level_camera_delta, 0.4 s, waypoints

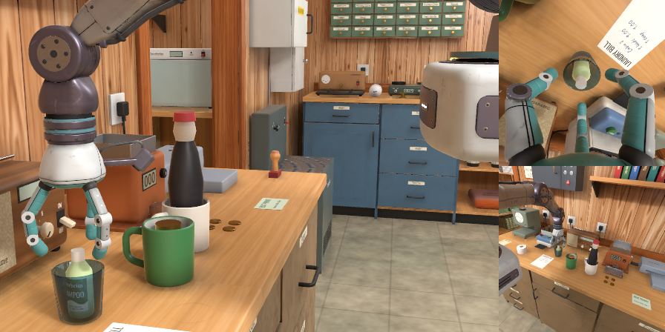R -212 234 687, 0 100 0, -15 0 -99, 70, tips 0 -42 123, 36 21 123, -35 20 123. Camera 1194, 0 20 98, 100 0 0

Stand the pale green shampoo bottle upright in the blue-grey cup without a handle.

R542420497500500500510t500495500i505503500m495502500
